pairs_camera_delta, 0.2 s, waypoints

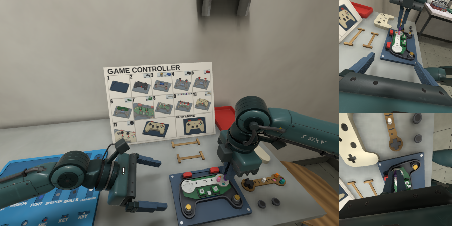R 169 172 433, 0 81 58, 17 57 -80, 7. L -29 187 404, 85 33 41, 16 57 -80, 110. Base. Head 0 36. Camera 450, 0 -81 -58

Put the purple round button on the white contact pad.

R: position x=+0 y=+4 z=+3 rotation rx=+0.0 ry=-0.1 rz=+0.1 grip=-2 | base forward=+0 left=+0 turn_left=+0.0
